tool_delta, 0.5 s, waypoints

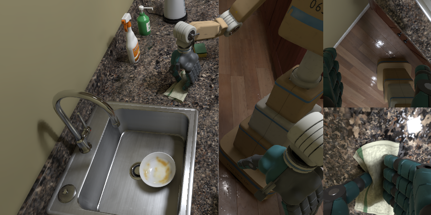R 52 748 799, -2 100 0, 89 2 -45, 23, tips 0 -24 180, 43 24 183, 14 24 183, -14 24 183, -43 24 183. L 253 613 199, 0 100 0, -58 0 82, 156, tips 0 97 180, 43 -93 183, 14 -93 183, -14 -93 183, -43 -93 183. Camera 1650, -6 77 64, 100 8 0

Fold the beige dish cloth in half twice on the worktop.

R501506502503500500494t500505499i500497500m500497500r500497500l500497500 L500500500500500500500
